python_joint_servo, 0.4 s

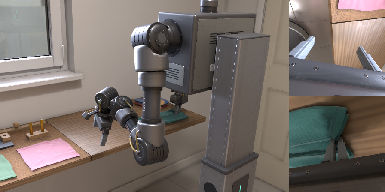R joints 61 41 -92 68 -60 -9 118, 521 -371 15, 0 8 -100, -5 -100 -8, 6. L joints -13 5 -6 131 28 -97 55, 375 279 112, 38 -4 -93, 89 -25 37, 107. Torso joints 858. Base. Camera -706 937 697, 73 -61 -31, -64 -77 3
right.servo_j([1.057, 0.712, -1.602, 1.194, -1.043, -0.148, 2.052])
right.gripper.move(0.006)
left.servo_j([-0.226, 0.091, -0.100, 2.295, 0.487, -1.687, 0.967])
left.gripper.move(0.107)
torso.move(0.858)
base.move(0.000, 0.000, 0.000)

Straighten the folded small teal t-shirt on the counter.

right.servo_j([1.056, 0.707, -1.601, 1.191, -1.042, -0.150, 2.053])
right.gripper.move(0.003)
left.servo_j([-0.225, 0.092, -0.100, 2.294, 0.487, -1.688, 0.968])
